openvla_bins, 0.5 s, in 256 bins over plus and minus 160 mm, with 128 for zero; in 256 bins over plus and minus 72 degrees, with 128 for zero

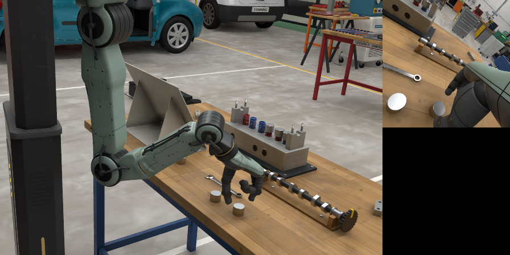R 141 200 1309, -7 93 35, 94 -6 35, 34, tips 19 20 148, 20 93 150, 8 52 89, -13 49 79. Base. Camera 1549, 7 -93 -35

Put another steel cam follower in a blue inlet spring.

126 147 136 128 128 128 74 128 128 128 128 128 128 128 128 128 128 128 128 128 128 128
